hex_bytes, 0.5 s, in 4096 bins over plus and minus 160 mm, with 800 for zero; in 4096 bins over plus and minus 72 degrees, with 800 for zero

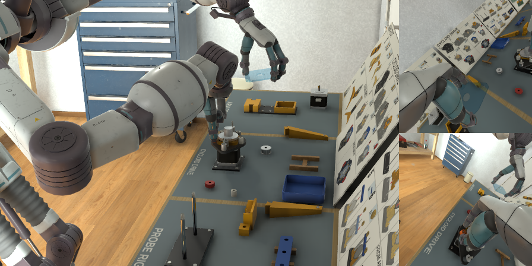R 18 592 1484, -1 100 0, 14 0 99, 10, tips 21 36 153, 24 79 155, 9 55 93. L 170 515 1769, 0 100 0, -79 0 61, 87, tips 22 -4 153, 34 -112 155, 9 -111 154. Base. Camera 691, -1 37 93, 100 4 0

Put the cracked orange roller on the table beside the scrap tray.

7FC800868800800800F177FE8327FB8017D67FF80080080080080080080080080063F800800800800800800800800800800800800
